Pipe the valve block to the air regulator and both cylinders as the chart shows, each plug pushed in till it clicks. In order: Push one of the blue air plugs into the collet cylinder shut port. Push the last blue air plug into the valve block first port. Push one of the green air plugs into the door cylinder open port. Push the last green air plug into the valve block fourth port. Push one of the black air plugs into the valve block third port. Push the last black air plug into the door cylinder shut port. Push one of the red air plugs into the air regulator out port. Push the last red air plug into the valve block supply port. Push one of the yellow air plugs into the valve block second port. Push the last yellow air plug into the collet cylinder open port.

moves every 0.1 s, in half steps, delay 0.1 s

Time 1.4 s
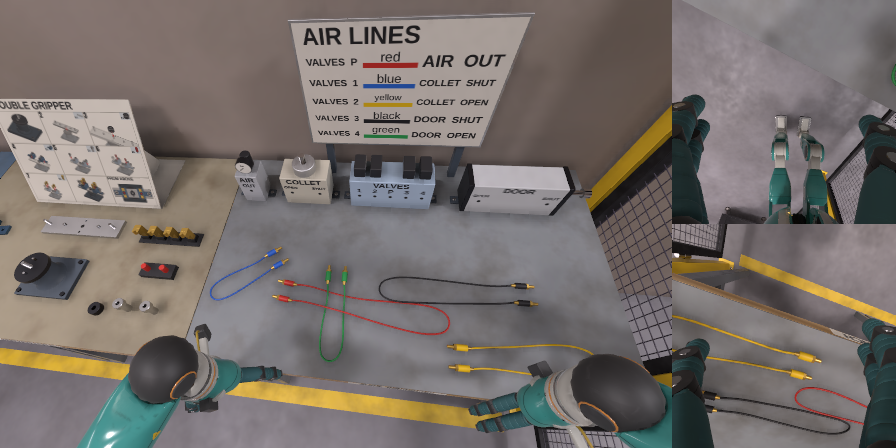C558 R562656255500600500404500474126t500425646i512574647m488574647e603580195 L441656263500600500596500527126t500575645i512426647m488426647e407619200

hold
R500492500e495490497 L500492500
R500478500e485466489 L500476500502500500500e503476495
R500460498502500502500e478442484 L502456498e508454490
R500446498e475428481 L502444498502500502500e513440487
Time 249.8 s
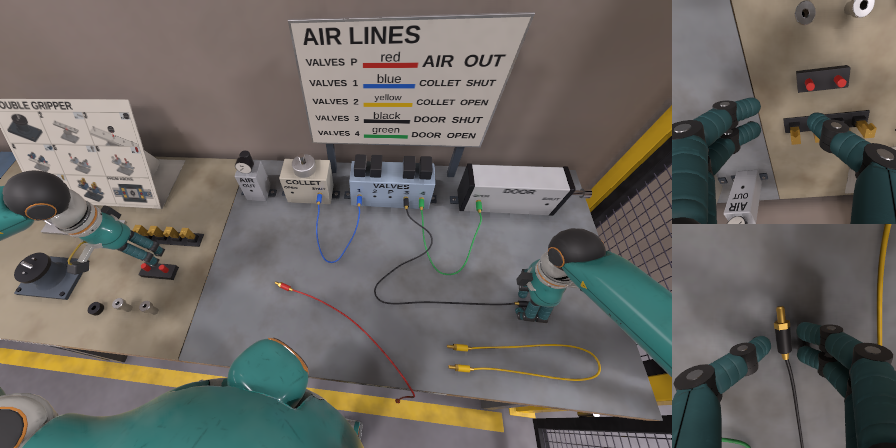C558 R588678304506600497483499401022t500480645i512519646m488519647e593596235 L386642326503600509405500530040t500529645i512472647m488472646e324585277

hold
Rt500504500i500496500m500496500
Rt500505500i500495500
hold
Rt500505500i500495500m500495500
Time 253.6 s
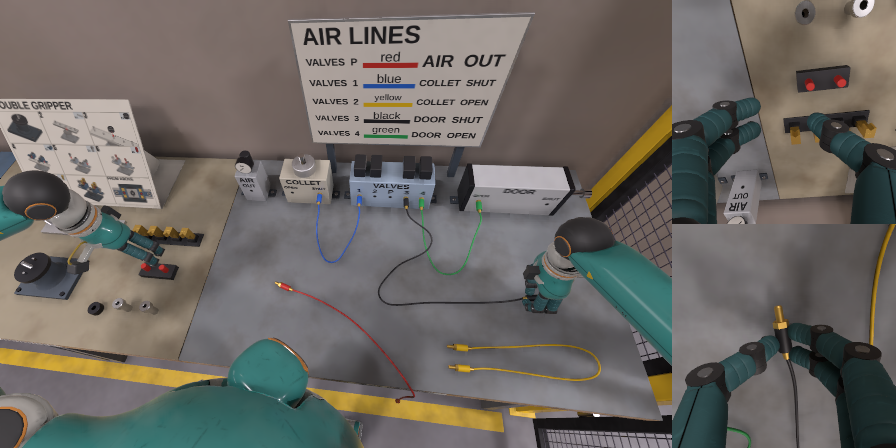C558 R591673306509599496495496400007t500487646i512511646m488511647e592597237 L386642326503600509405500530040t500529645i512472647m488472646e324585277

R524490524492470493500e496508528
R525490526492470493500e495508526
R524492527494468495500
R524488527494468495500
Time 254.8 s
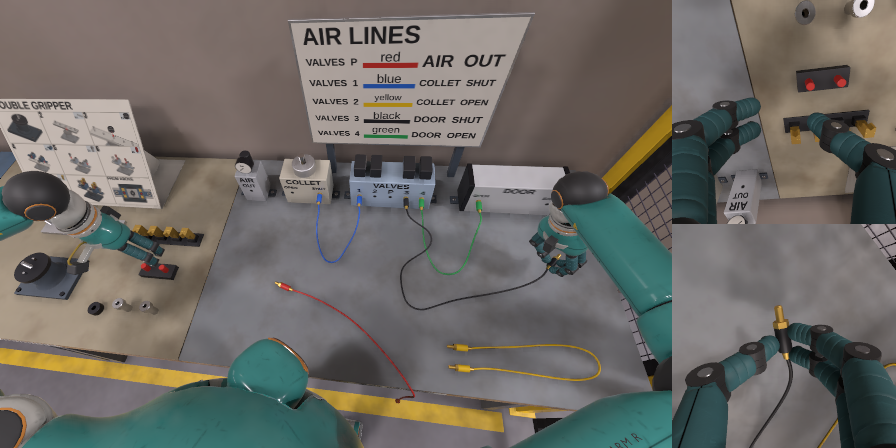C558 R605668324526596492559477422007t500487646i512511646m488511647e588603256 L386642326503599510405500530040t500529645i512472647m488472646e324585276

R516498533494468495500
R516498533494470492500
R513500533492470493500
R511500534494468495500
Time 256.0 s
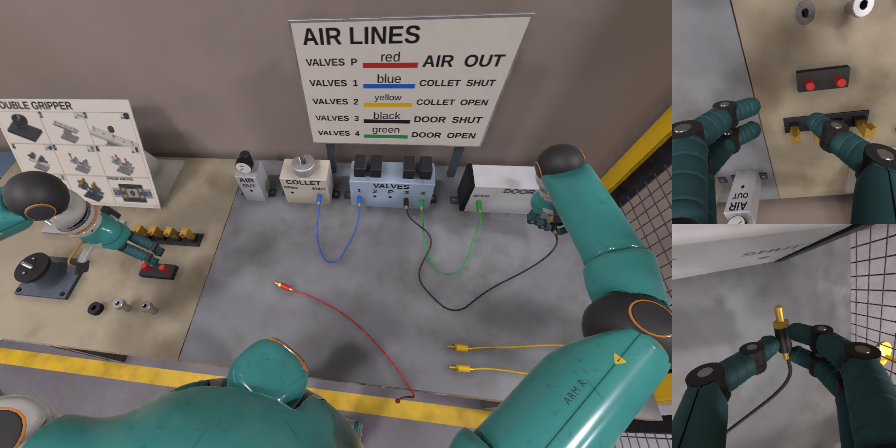C558 R613668347540592500589461477007t500487646i512511646m488511647e578607274 L386642326503600510405500530040t500529645i512472647m488472646e324585276

R503500518
R501500512
hold
R501500502
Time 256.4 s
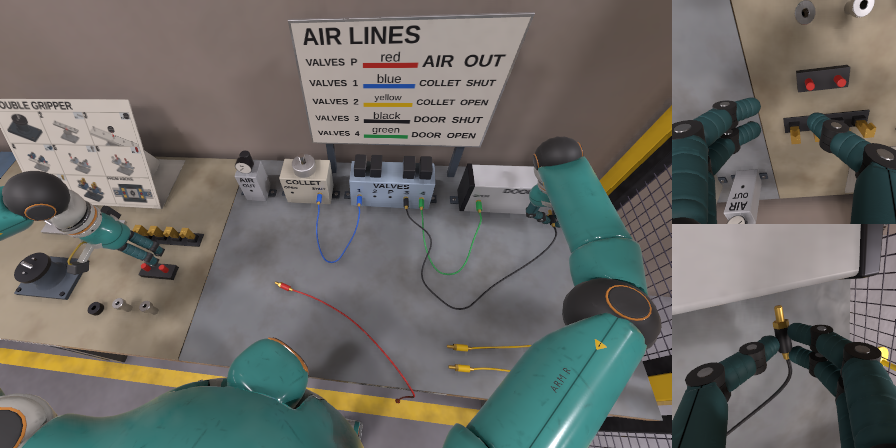C558 R614668350540592500589461477007t500487646i512511646m488511647e575607277 L386642326503600510405500530040t500529645i512472647m488472646e324585276

hold
hold
Ri500496498m500496499
hold
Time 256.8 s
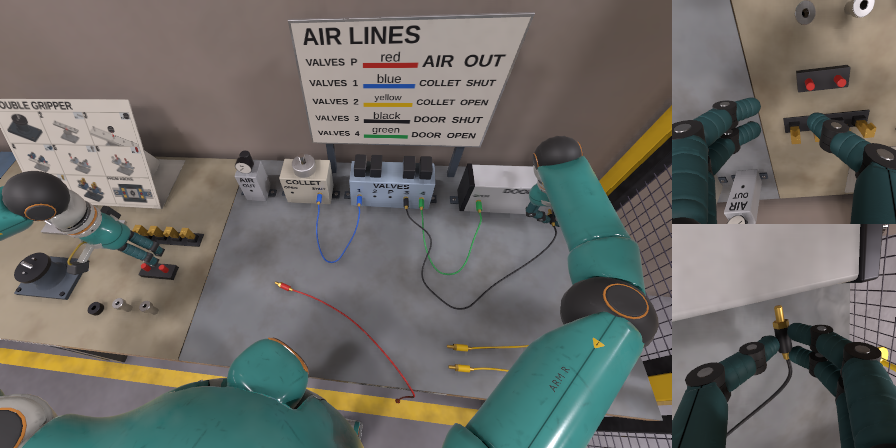C558 R614668350540592500589461477007t500487646i512511646m488511647e575607277 L386642326503600510405500530040t500529645i512472647m488472646e324585276

hold
R500502500
hold
hold
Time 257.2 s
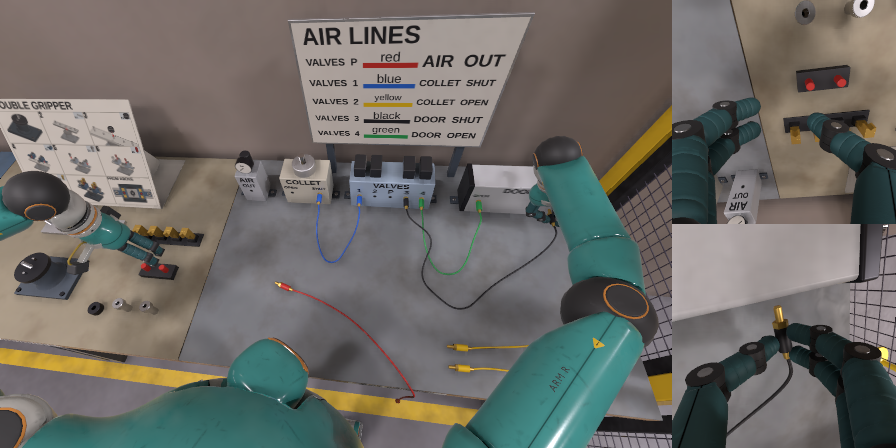C558 R614668350540592500589461477007t500487646i512510646m488512647e575607277 L386642326503600510405500530040t500529645i512472647m488472646e324585276

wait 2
R500500503i500498499
R501498504500502500500
R499498506
R499500506
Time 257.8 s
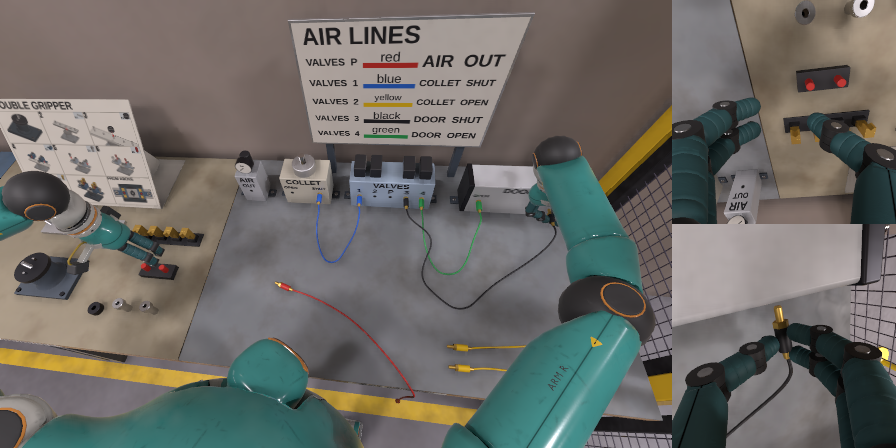C558 R614668351540592500589461476007t500487646i512511646m488512647e575607278 L386642326503600510405500530040t500529645i512472647m488472646e324585276

R499500506
R501500504500502500500
R501500504
R499500506
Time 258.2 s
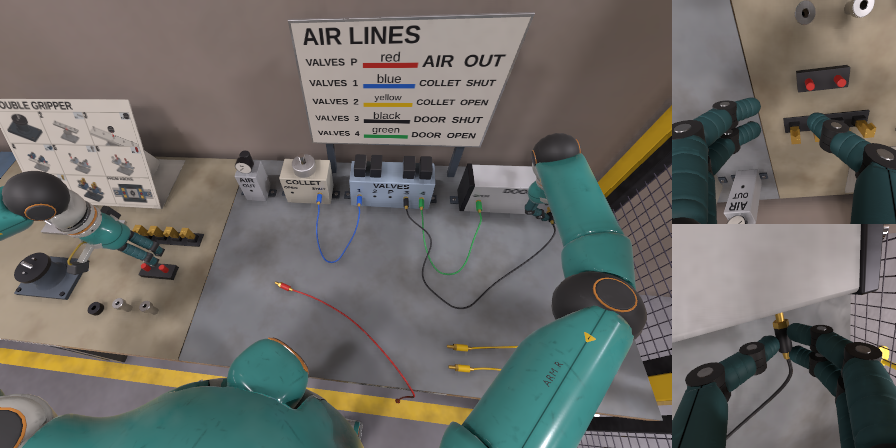C558 R614668352540592499589461476007t500487646i512511645m488512647e573608279 L386642326503600510405500530040t500529645i512472647m488472646e324585276

R499498506
R500498507
R500500507
R500500507
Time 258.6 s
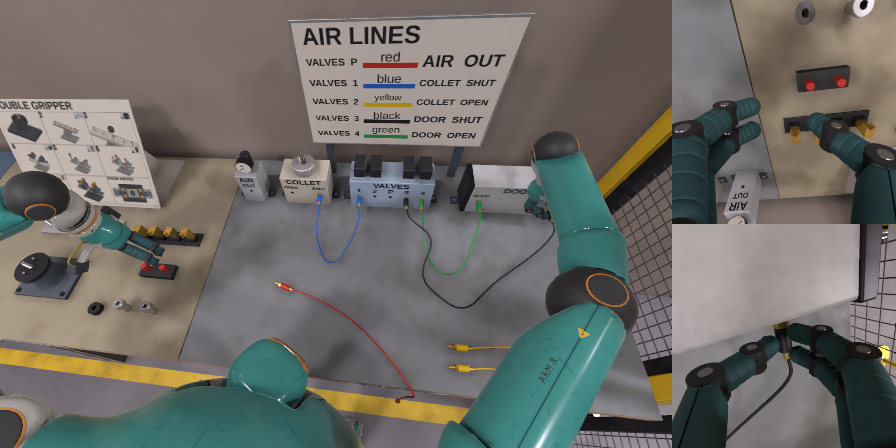C558 R614668353540592499589461475007t500487646i512511645m488512647e571608282 L386642326503599510405500530040t500529645i512472647m488472646e324585276

R502500506
R500500507
R500500507
R500500507t500506497m500494497
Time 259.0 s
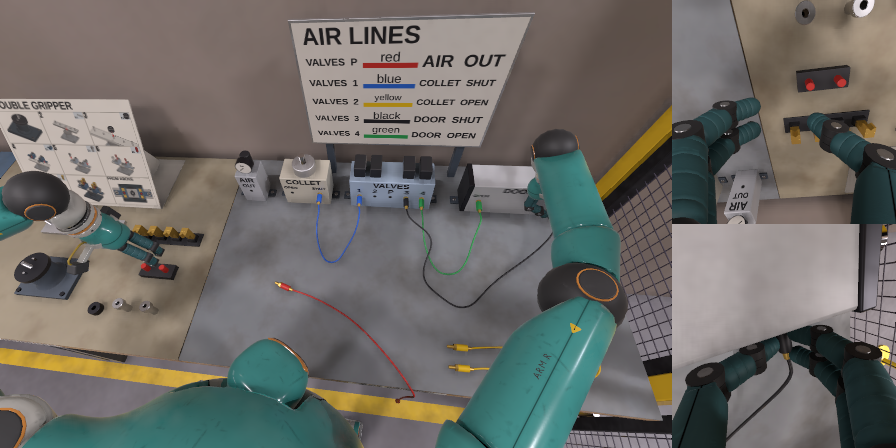C558 R614668354540592499589461475007t500487645i512511645m488512647e570608283 L386642326503599510405500530040t500529645i512472647m488472646e324585276

R500500507t500507497i500497499m500493497
hold
hold
hold
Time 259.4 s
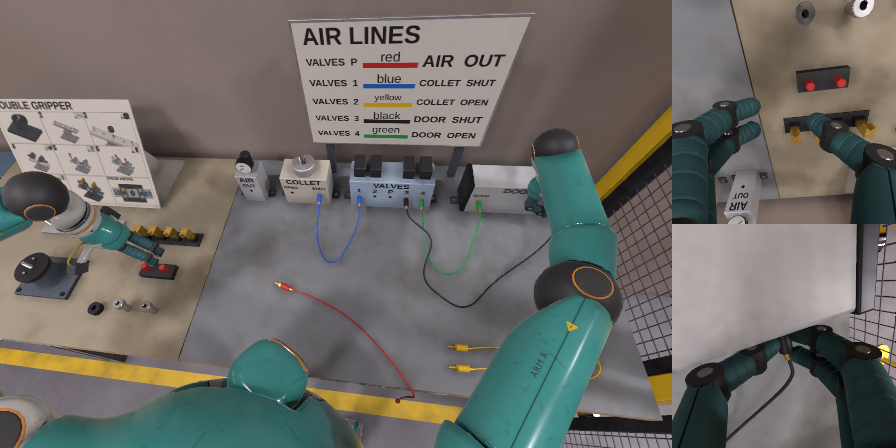C558 R614668354540592499589461475006t500488645i512510645m488512647e569608284 L386642326503599510405500530040t500529645i512472647m488472646e324585276

Rm500492497
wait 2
R498500507
R497500502
hold
R497502502
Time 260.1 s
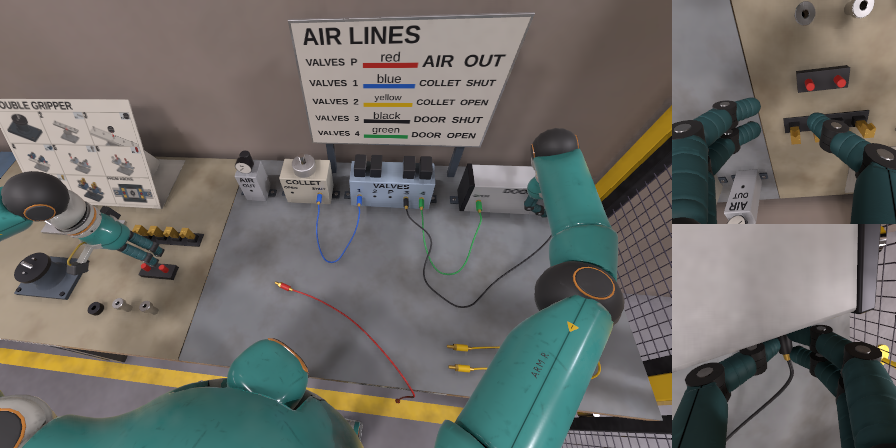C558 R614668354540592499589461475006t500488645i512510645m488512647e570608283 L386642326503599510405500530040t500529645i512472647m488472646e324585276

hold
R498500504
R499500506
R499500508
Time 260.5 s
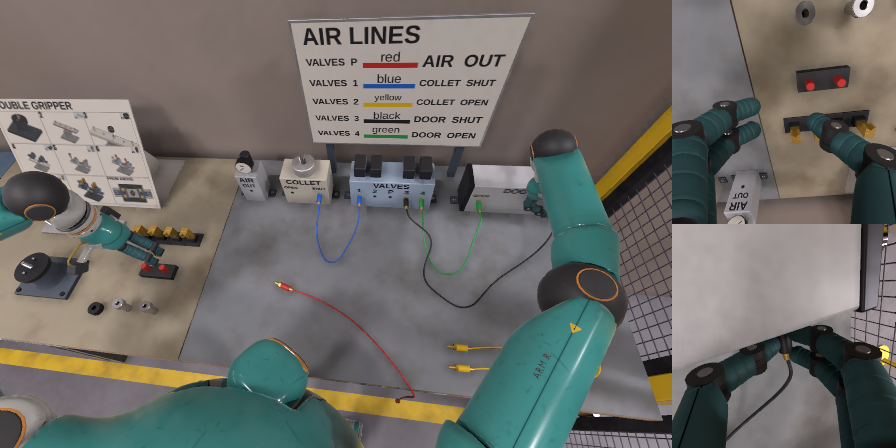C558 R614668354540592499589461475006t500488645i512511645m488512647e570608283 L386642326503599510405500530040t500529645i512472647m488472646e324585276

hold
hold
hold
hold
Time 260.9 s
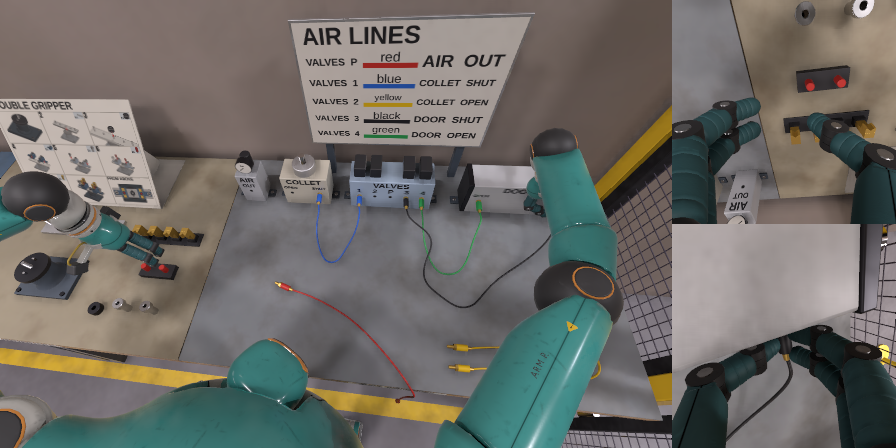C558 R614668354540592499589461475006t500488645i512511645m488512647e569608284 L386642326503599510405500530040t500529645i512472647m488472646e324585276

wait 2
R498500504
R497500500
R498502494
R498502491
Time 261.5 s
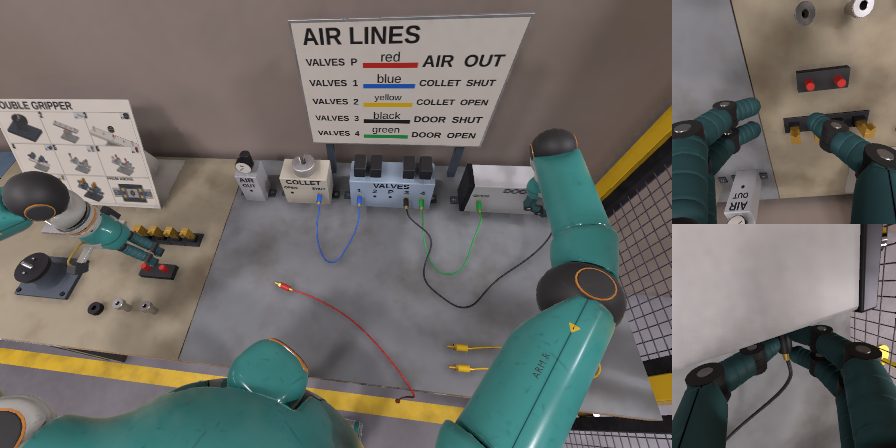C558 R614668354540592499589461475006t500488645i512511645m488512647e570608283 L386642326503599510405500530040t500529645i512472647m488472646e324585276

R499502488t500504499i500499500m500495498
R497500487
R500498487
R500500490t500504498
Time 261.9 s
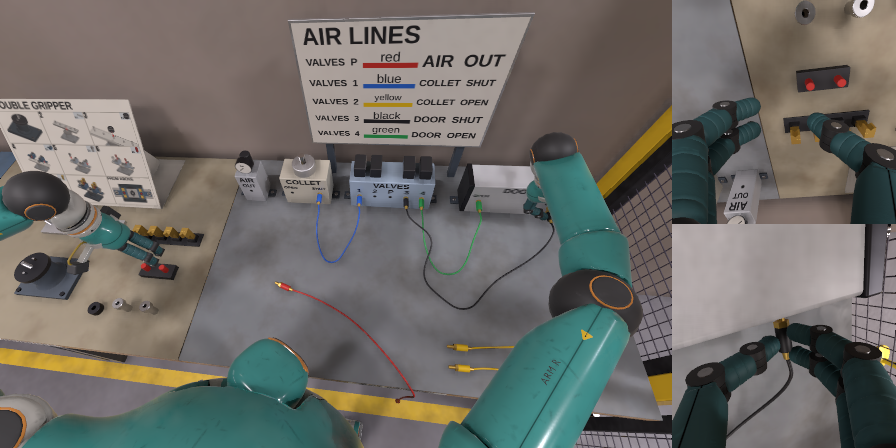C558 R613668352540592499589461475006t500488645i512511646m488511647e574607279 L386642326503599510405500530040t500529645i512472647m488472646e324585276

hold
Rt500503498i500497499m500497499
Rt500500502i500499501m500500501
Rt500500502i500498501m500498501
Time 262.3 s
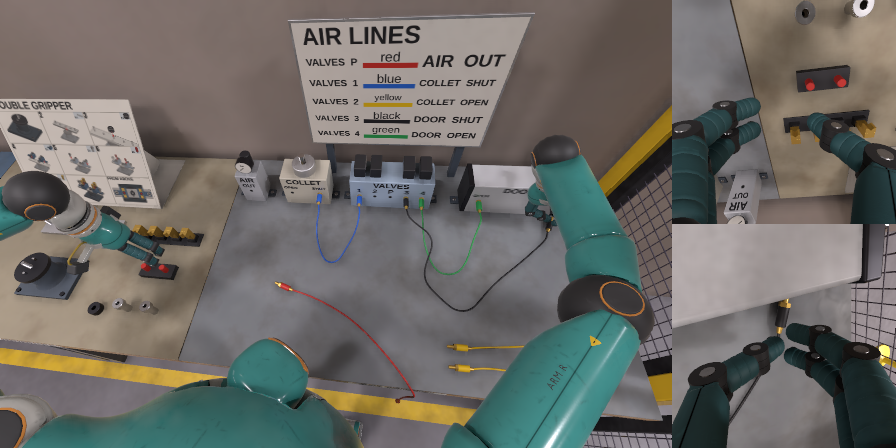C558 R613668351540592499589461475000t500492643i512510645m488507645e575607278 L386642326503600510405500530040t500529645i512472647m488472646e324585276

Rt500500502i500498501
Rt500499501i500501501m500503501
R499492498504506499500t500497500i500502500
R500488497508514501500
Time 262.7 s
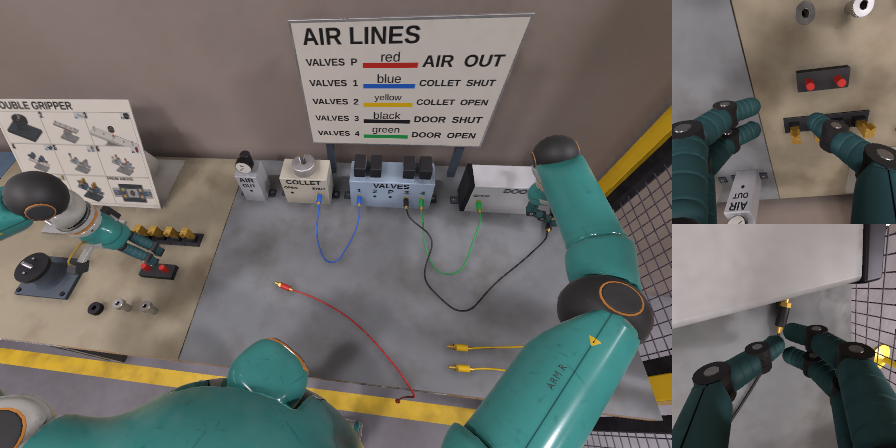C558 R613667351540592500588461473000t500491646i512509647m488508647e575607277 L386642326503600510405500530040t500529645i512472647m488472646e324585276

R501490492512524503500
R500498490515530503500
R500500490516534505500
R500498490516536505500
